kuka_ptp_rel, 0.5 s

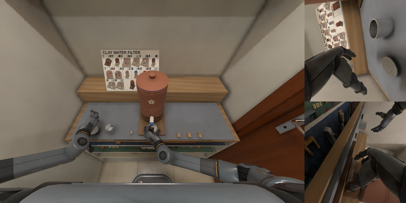R joints 13 35 -76 89 -81 -42 53, 444 -1 45, 90 -17 -40, 24 96 14, 59, tips 17 -5 123, 28 98 125, 6 44 74, -13 41 65. L joints 4 86 -65 112 -51 -57 75, 456 418 130, 51 70 -50, -84 52 -12, 96, tips 17 13 122, 29 -106 123, 6 -107 124, -18 -106 121. Torso joints 775. Base. Head 0 50. Camera 127 0 725, 64 0 -77, 0 -100 0

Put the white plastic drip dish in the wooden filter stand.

R: PTP_REL {A1 -2.96, A2 2.07, A3 -1.36, A4 4.62, A5 -0.59, A6 -2.54, A7 -2.35}
R: GRIP(59.3)
L: PTP_REL {A1 0.01, A2 -0.07, A3 -0.01, A4 -0.08, A5 -0.03, A6 0.01, A7 0.01}
